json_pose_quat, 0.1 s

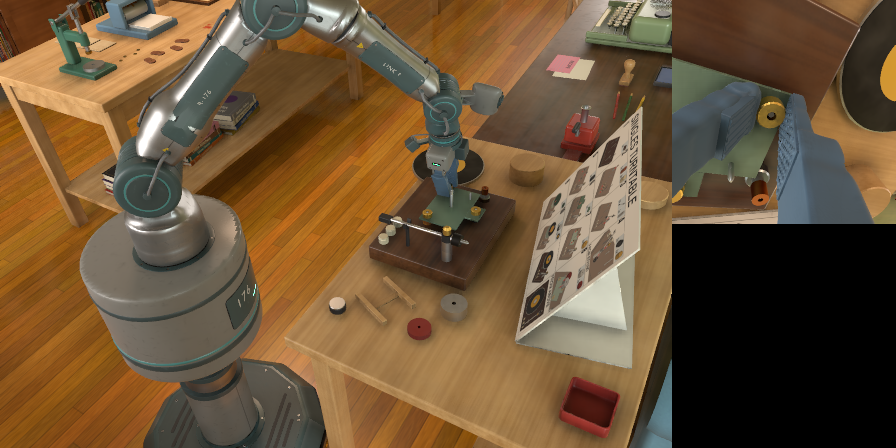R 578 293 70, 6 23 -97, 23 94 24, 19. Base. Camera 662 -810 876, -24 73 -63, 97 23 -10
{"arm": {"position": [0.578, 0.293, 0.070], "rotation": [0.017, 0.118, 0.986, 0.117], "gripper": 0.019}, "base": [0.000, 0.000, 0.000]}

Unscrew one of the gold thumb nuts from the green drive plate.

{"arm": {"position": [0.572, 0.293, 0.069], "rotation": [-0.017, -0.141, 0.982, 0.121], "gripper": 0.013}}
